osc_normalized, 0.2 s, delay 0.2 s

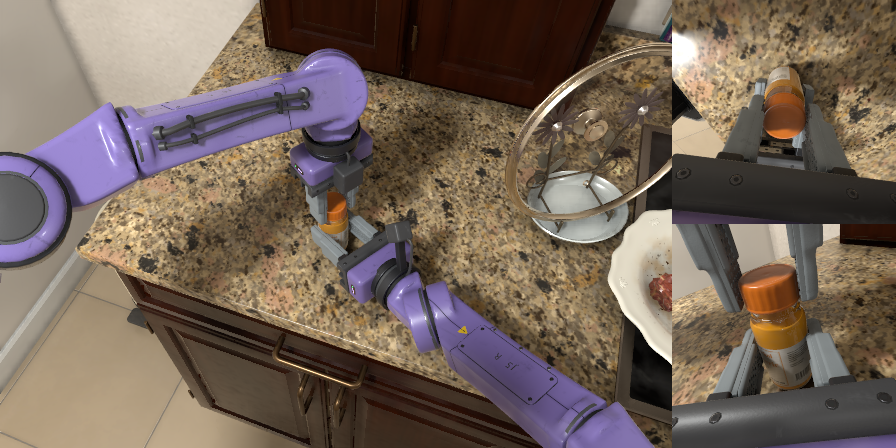R 629 40 43, 52 84 -17, 85 -53 0, 42. L 629 40 100, 0 0 -100, 83 -56 0, 38. Camera 176 -140 748, 54 21 -82, 35 -94 -1

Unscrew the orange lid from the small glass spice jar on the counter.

[0.000, 0.000, 0.000, 0.000, 0.000, 0.000, 0.31, 0.000, 0.000, 0.000, 0.003, 0.002, 0.658, 1.00]
